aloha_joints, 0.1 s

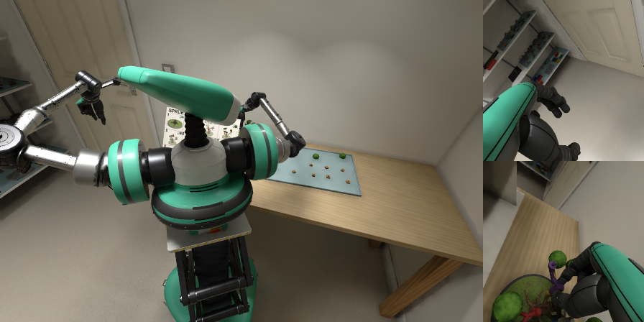R joints 54 51 -29 86 77 -75 -24, 588 -294 153, 2 3 -100, 76 65 3, 1, tips 16 35 124, 16 58 126, 7 45 63, -10 43 56, -22 42 50. L joints -8 110 36 115 81 -84 67, 475 369 331, 0 0 -100, -85 -53 0, 45, tips 15 -16 124, 24 -76 125, 6 -77 125, -10 -40 66, -21 -39 59. Torso joints 243. Base. Camera -538 44 835, 74 -24 -63, -28 -96 3
[-0.146, 1.915, 0.624, 2.003, 1.419, -1.462, 1.165, 0.47, 0.015, -0.016, 0.124, 0.024, -0.076, 0.125, 0.006, -0.077, 0.125, -0.010, -0.040, 0.066, -0.021, -0.039, 0.059, 0.940, 0.887, -0.511, 1.499, 1.346, -1.303, -0.424, 0.01, 0.016, 0.035, 0.124, 0.016, 0.058, 0.126, 0.007, 0.045, 0.063, -0.010, 0.043, 0.056, -0.022, 0.042, 0.050, 0.243, 0.000, 0.000, 0.000]

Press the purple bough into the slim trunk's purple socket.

[-0.145, 1.914, 0.624, 2.004, 1.418, -1.462, 1.164, 0.47, 0.015, -0.016, 0.124, 0.024, -0.076, 0.125, 0.006, -0.077, 0.125, -0.010, -0.040, 0.066, -0.021, -0.039, 0.059, 0.941, 0.887, -0.511, 1.503, 1.345, -1.304, -0.421, 0.00, 0.016, 0.036, 0.124, 0.016, 0.058, 0.127, 0.006, 0.045, 0.062, -0.011, 0.043, 0.055, -0.022, 0.042, 0.050, 0.243, 0.000, 0.000, 0.000]
